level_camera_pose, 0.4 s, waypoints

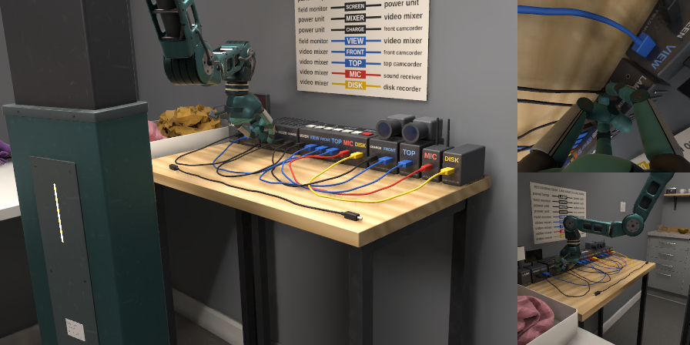R -1 315 1527, 44 82 36, 63 -57 53, 21, tips 0 30 105, 11 6 153, -12 7 155. Base. Camera 355, -1 26 97, 100 5 0
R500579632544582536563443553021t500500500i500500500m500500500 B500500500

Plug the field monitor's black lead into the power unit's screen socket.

R500579632544582537563443553030t500500501i508504499m494503500 B500500499
